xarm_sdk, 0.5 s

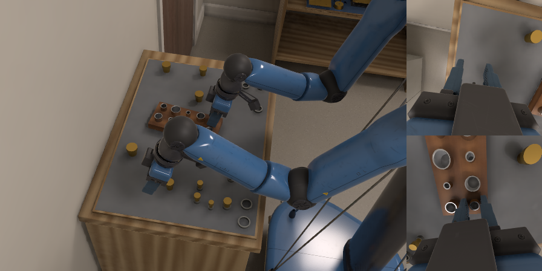R 507 -73 54, 24 -1 -97, -5 -100 -1, 25. L 628 216 113, 34 0 -94, 0 -100 0, 40. Base. Camera 435 811 1070, 7 -62 -78, -99 -16 4
right.set_servo_cartesian([507.4, -73.3, 54.2, -179.7, -13.7, -3.1])
right.set_gripper_position(227)
left.set_servo_cartesian([628.2, 215.9, 112.7, -179.7, -20.1, -0.2])
left.set_gripper_position(365)
base.move(0.0, 0.0, 0.0)

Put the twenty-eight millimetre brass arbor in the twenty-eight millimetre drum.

right.set_servo_cartesian([519.0, -86.8, 81.1, -179.7, -13.7, -3.2])
right.set_gripper_position(207)
left.set_servo_cartesian([628.3, 215.9, 112.7, -179.7, -20.0, -0.2])
base.move(-0.1, 0.2, 0.0)
